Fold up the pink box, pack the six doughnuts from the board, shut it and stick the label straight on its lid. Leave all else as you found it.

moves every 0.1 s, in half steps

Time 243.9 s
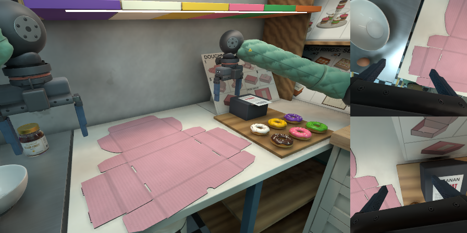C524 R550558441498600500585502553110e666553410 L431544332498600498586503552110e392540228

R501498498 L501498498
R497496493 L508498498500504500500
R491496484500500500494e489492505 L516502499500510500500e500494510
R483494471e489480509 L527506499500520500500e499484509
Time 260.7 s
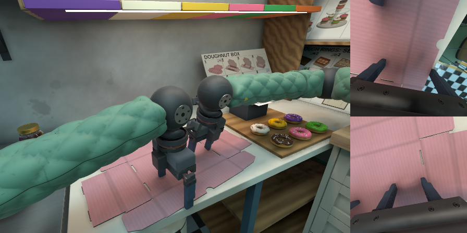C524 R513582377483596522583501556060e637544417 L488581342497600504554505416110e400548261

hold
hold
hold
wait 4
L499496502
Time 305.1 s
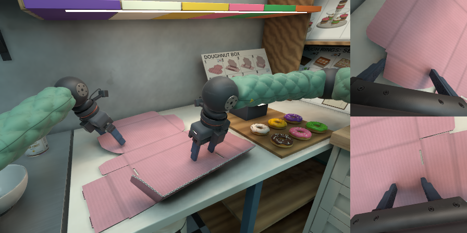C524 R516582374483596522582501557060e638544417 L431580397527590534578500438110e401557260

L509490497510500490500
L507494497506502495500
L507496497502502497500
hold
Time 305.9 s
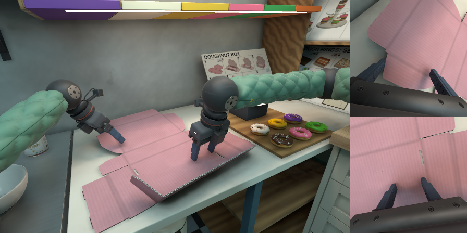C524 R516582373483596522582501558060e638544417 L431579396533586540579498438110e401560256

L511472495510500478500
L511470495510500475500
L512468494509498472500
L513466492507498473500
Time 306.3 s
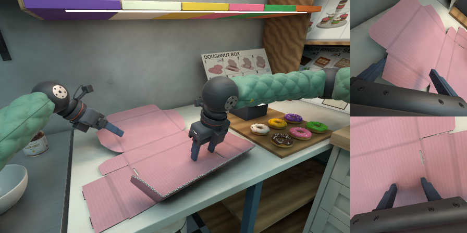C524 R516582373483596522582501558060e638544417 L432575395546576546578490439110e401564252

L515464489505498475500
L515460489505498475500
L516460487504496476500e502514489
L517460485505496479500
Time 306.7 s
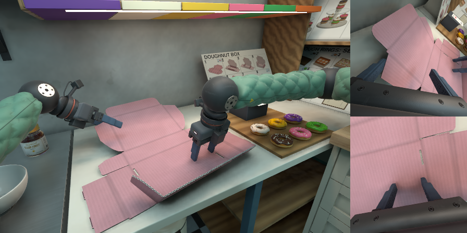C524 R516582373483596522582501558060e638544417 L433568393557564552578479441110e401566248

L519458484504498481500
L520460482503498482500
L522460479502498487500
L523464477504500491500
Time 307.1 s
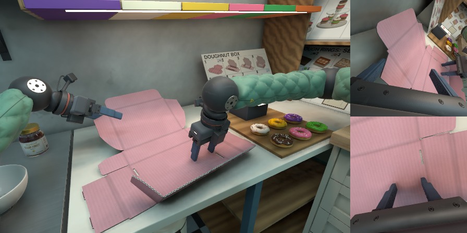C524 R516582373483596522582501558060e638544417 L436561389562556555577474441110e401567244

L524464475506500492500
L525464471506502495500e495498482
L527464468
L526468467504504501500
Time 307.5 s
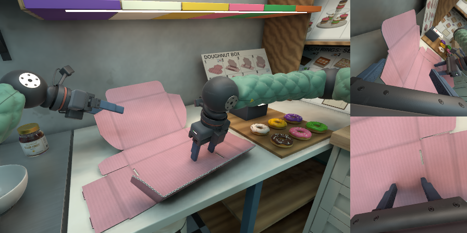C524 R516582373483596522582501558060e638545417 L441554384563552557576474440110e399566239

L524474468503506502500
L516484480502504501500
hold
hold
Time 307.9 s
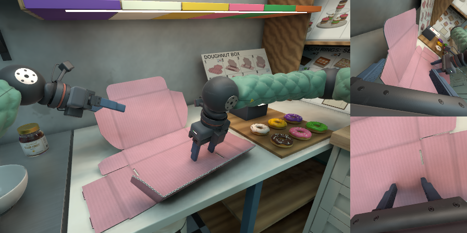C524 R516582373483596522582501558060e638545417 L443551380564552557575476438110e399565236

hold
L507498493501504498500
L510496485501506498500
L514496476502510497500
L516496470504512498500
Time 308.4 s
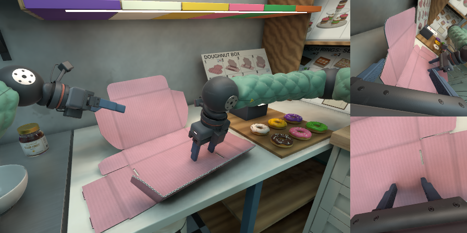C524 R516582373483596522582501558060e638545417 L444551379566551555573476436110e399566235

L517496468504514498500
L517498468504514498500
L516502470504514498500
L516504470506514499500
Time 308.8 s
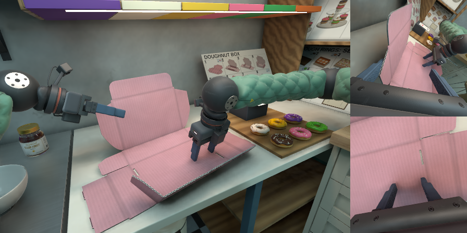C524 R516582373483596522582501558060e638545417 L446551373572548550566477428110e399568231

L515506471504514501500
L516508470504514501500e504508491
L516512470503514499500
L516516470502514501500
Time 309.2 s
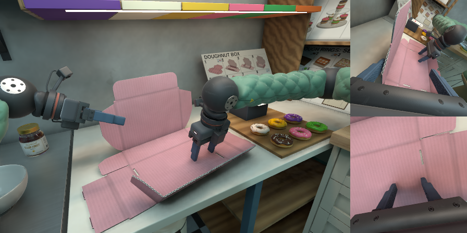C524 R516582373483596522582501558060e638544417 L449553367577546544558481421110e400570228

L516522470503514502500
L518522471503514502500
L519526469502512501500
L518528471502510501500
